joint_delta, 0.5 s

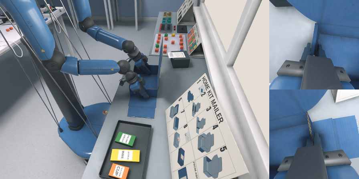R joints -24 -2 81 -15 -50 28, 496 -77 20, 53 2 -85, 4 -100 0, 7. L joints -19 -7 88 -23 -54 28, 480 153 31, 53 15 -83, 4 -99 -15, 26. Torso joints 755. Base. Camera 584 -740 675, -17 72 -67, 98 19 -4

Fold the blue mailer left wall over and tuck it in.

R501507469493518509493 L477512483440466525497 T499 B500500500
